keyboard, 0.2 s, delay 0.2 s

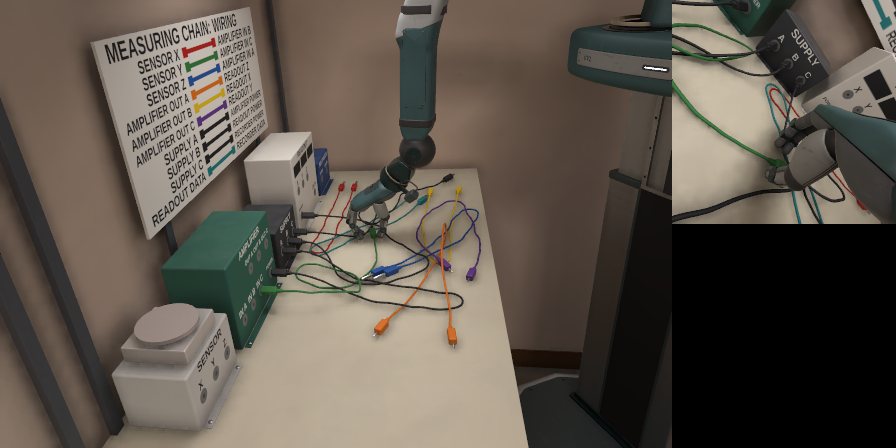R 30 551 1063, 2 99 14, -98 -1 20, 29, tips 15 25 124, 24 68 125, 7 69 126. Base. Camera 567, -4 44 90, 100 9 0

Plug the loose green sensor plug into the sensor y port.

> x14 thumb 0 3 0 index 0 -4 0 middle 0 -3 -1
